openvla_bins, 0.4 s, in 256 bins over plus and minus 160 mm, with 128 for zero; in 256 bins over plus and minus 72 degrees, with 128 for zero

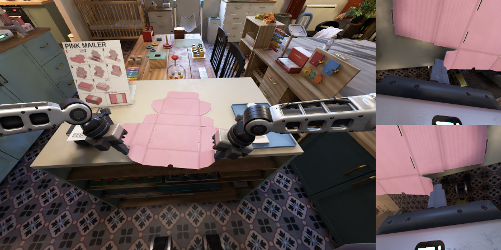R 105 115 488, -32 61 73, 95 26 19, 0. L -230 97 504, 32 64 70, 95 -16 -28, 0. Base. Camera 476, 0 -66 -75

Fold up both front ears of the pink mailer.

95 113 116 127 138 120 0 162 118 114 129 119 136 0 128 128 128
